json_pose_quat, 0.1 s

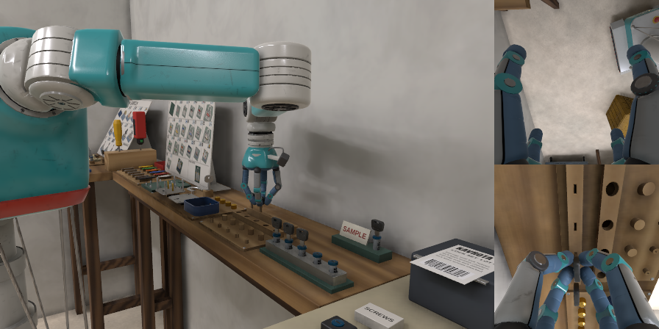R 479 -295 48, 0 -1 -100, -45 89 -1, 13, tips 0 -14 123, 12 0 124, 0 13 124, -12 0 124. L 270 502 236, 0 0 -100, 42 -91 0, 126, tips 0 73 123, 73 0 123, 0 -73 123, -73 0 123. Base. Camera -240 -864 294, 75 64 -18, 65 -76 0
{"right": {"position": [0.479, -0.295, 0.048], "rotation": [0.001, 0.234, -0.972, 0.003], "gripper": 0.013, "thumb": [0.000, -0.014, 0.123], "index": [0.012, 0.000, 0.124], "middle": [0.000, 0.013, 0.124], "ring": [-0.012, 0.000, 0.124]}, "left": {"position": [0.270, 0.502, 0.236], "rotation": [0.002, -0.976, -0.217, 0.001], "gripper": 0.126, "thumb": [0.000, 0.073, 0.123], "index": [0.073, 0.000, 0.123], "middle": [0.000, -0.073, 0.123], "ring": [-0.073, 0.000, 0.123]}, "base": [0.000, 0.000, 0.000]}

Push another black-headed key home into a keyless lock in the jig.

{"right": {"gripper": 0.000, "thumb": [0.000, -0.011, 0.121], "index": [0.007, 0.000, 0.121], "middle": [0.000, 0.008, 0.121], "ring": [-0.007, 0.000, 0.121]}, "left": {"position": [0.269, 0.502, 0.236], "index": [0.072, 0.000, 0.123]}}
